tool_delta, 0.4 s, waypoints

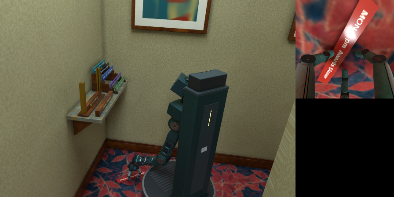R -58 1503 1606, 0 100 0, 45 0 -89, 64, tips 0 -40 152, 35 20 153, -35 20 153. Base. Camera 1529, 2 42 91, 100 -5 0

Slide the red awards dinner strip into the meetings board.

R500501505500500500499t500500500i500500500m500499500 B500500500
